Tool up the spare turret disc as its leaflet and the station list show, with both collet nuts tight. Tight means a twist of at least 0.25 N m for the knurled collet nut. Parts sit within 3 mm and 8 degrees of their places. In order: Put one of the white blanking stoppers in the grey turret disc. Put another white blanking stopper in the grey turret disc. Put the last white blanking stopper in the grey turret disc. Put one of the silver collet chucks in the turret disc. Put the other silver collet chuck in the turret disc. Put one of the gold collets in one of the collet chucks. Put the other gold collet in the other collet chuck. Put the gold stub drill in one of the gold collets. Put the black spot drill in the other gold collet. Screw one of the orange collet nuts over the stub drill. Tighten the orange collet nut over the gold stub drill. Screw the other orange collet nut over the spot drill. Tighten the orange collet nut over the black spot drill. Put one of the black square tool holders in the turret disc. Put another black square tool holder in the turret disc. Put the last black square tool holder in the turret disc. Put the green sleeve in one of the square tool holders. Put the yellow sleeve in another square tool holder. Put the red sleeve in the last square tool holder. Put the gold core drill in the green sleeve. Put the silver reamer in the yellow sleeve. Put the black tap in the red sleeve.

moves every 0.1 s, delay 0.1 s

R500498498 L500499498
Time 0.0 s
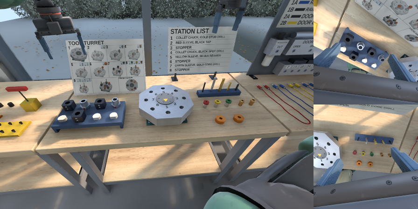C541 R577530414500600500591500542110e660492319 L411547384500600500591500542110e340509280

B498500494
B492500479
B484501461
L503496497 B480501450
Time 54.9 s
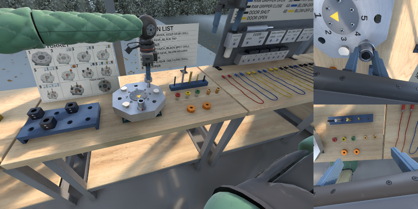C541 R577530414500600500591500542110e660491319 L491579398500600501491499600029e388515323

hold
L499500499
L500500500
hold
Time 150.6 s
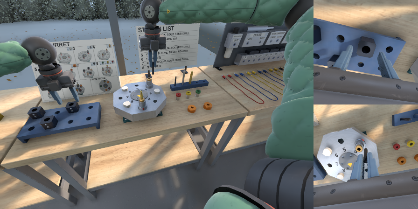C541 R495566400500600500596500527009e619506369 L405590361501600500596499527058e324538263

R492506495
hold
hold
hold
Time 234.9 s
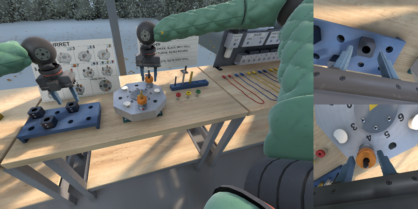C541 R492584399500600500400500498051e613504371 L405590361501600500596499527058e324538263

R500499499500444500500
R500499499500444500500
R500499499500444500500e496512506
R500498499500444500500
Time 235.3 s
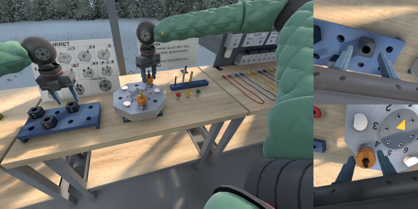C541 R492584399500600500432500427051e614509372 L405590361501600500596499527058e324538263

R500498499500445500500e496508505
R500499499500444500500
R500499499500444500500
R500499498499445500500e496512506
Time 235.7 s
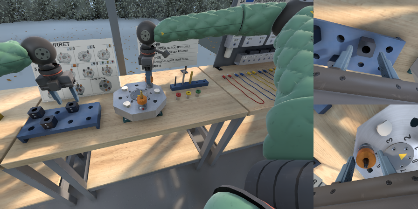C541 R492584399500600500503500400051e615512373 L405590361501600500596499527058e324538263

R500498499499445500500
R499498499500445500500e495508505
R500499499500444500500
R500498498500443500500e495509505
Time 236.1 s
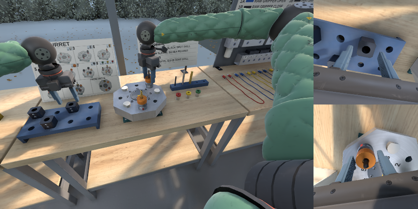C541 R492584399501600500573500431051e615516374 L405590360501600500596499527058e324538263

R500499499500445500500
R500498499500444500500e495509505
R500498499500445500500
R500499498500445500500e495507504
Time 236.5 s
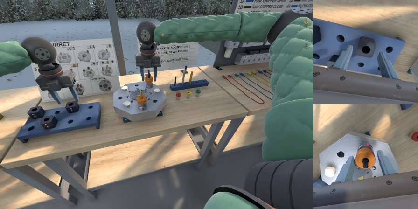C541 R492584399501600500600499504051e616519375 L405590361501600500596499527058e324538263

R500499498500447500500
R500498499500462500500
R500498499500478500460
R499499499500490500460
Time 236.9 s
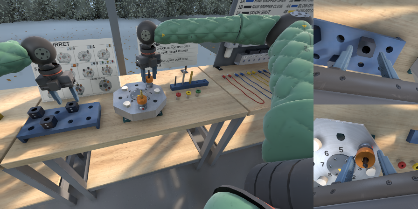C541 R492583399500600500579500562051e616522375 L405589361501600500596499527058e324538263

R499499499500496500460
R500498499500499500460
R500498499500500500490
R500498499500500500490
R500498499500501500490
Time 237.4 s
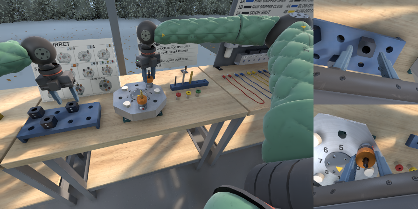C541 R492584399500600500575500567041e616523376 L405589361501600500596499527058e324538263

hold
hold
hold
R500499499500523500500e494495502
R500499499500546500500
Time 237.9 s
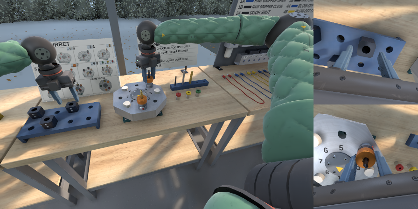C541 R492584399500600500575500566041e616523376 L405589361501600500596499527058e324538263

R500499499500558499500e494491501
R500499499500558499500
R500499499501558499500
R501499499501559499500e495493501
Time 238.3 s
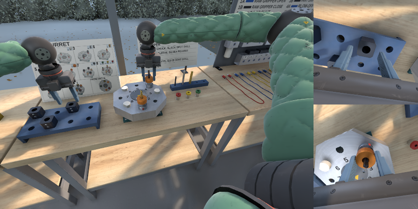C541 R492584399500600500600500501041e616519375 L405590361501600500596499527058e324538263

R501498499500559500500
R501498499500558500500e494493501
R501498499500558499500
R501498499501558499500e493492501
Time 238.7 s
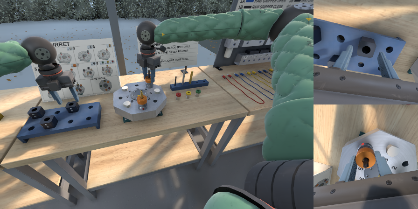C541 R492584399500600500568500427041e616516374 L405590361501600500596499527058e324538263

R501498499501558500500
R501498499500558500500e493491500
R501498499500559500500
R501498499500559499500e492490501
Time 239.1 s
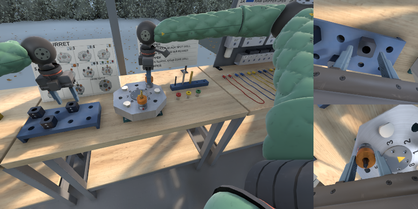C541 R492584399500600500493500400041e615513373 L405589360501600500596499527058e324538263

R501498499500558499500
R501498499501559499500e491490501
R501498499501558499500
R501498499501556499500e491489500
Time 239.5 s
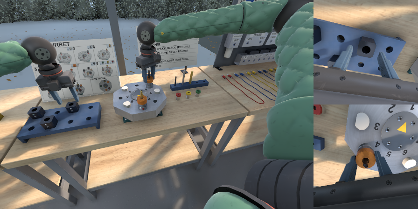C541 R492584399500600500422500438040e614509372 L405590360501600500596499527058e324538263

R501498499500545499500
R501498499500532499500
R501498499500525499500e492495502
R501498499500523499500
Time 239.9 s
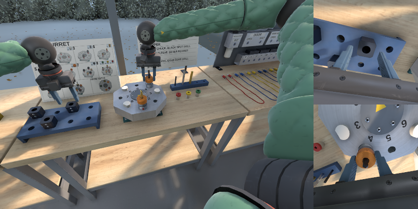C541 R492584399500600500400500497040e614505371 L405589361501600500596499527058e324538263

R501498499500522499500
R501498499500523499500
R501498499500523499500e491494502
R501498499500523499500
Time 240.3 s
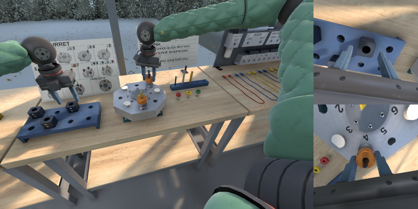C541 R492584399500600500404500529040e613503371 L405589361501600500596499527058e324538263

R501498499500523499500
R501498499500523499500
R501498499500518499500
R500499499500493500500
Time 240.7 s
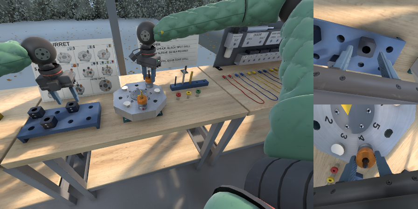C541 R492584399500600500418500558041e612501370 L405590361501600500596499527058e324538263

hold
hold
hold
hold
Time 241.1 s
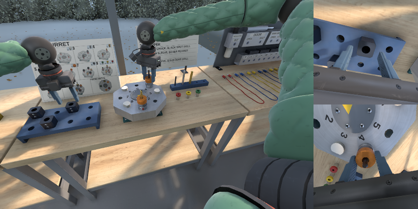C541 R492584399500600500415500553041e612502370 L405589361501600500596499527058e324538263

R500498498500500500510 L500504499
R500497498 L501509499
L501515499
R500495499 L500517498
R500488499 L500513498
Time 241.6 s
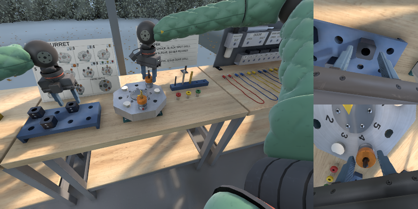C541 R492584399500600500415500553051e613502370 L405593361501600500596499527058e324540263

R501478499500498500493e497492498 L500506499500500501460
R509464499500492500500 L500501499500500501460
R520457500500484500500 L500499499500500500460
R535466501500473500500 L500499499500500500490
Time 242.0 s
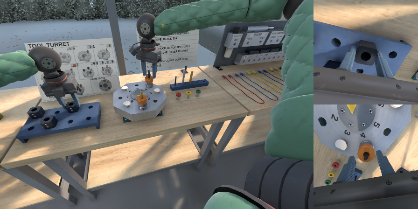C541 R493576399500600500413500549044e615499368 L405597360500600500596500527042e324542264

R546483501500464500500e538519486 L500499499500500500490
R552500501500459500500e541527485 L501499499500500500490
R554509502500457500500e542530483
R552516501500458500500 L500499499
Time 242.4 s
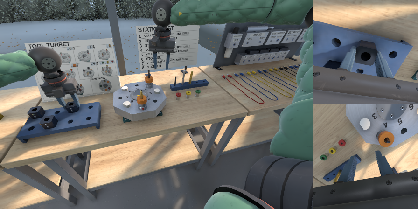C541 R510568400500600500400500504044e631506361 L405597361500600500596500527042e324542264

R552520501500458500500
R553524501501457500500
R552526501501458499500e535534477
R550528501500459499500e530531477
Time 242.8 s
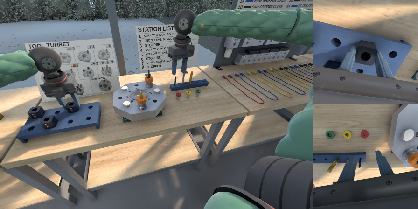C541 R532576401499600500415499447044e649521352 L405597361500600500596500527042e324542264

R549530501500459499500e530532475
R545532500500463500500e524530477
R540532500500467500500
R528525500501477500500
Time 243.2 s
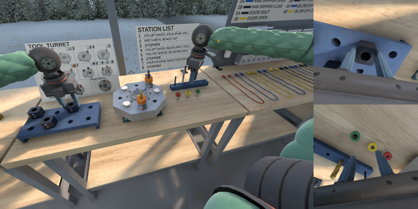C541 R552589402499600500457500410044e662535340 L405597361500600500596500527042e324542264

R517519500501486499500
R507510499500493499500
R502503499
hold
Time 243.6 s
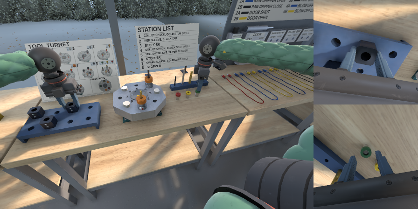C541 R560598403500600500480500402044e667542335 L404597361500600500596500527042e323542264

hold
L500489499
L500480499
L500470499e503488504
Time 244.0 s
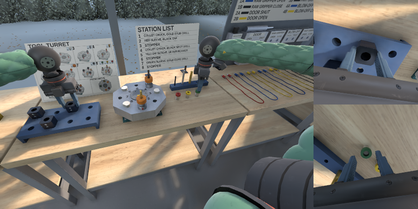C541 R560598403500600500480500402044e667542335 L405595361500600500596500527042e324542264

L502464498501499500500e504483504
L516460500501496500500e509480513
L532463501500492500500e515483525
L545468502500490500500e521483534
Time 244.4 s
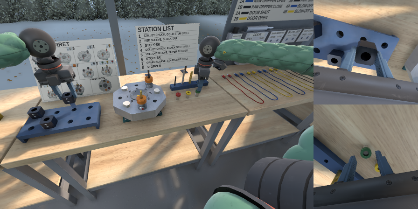C541 R560598403500600500480500402044e667542335 L409582361500600500595500531042e325535265

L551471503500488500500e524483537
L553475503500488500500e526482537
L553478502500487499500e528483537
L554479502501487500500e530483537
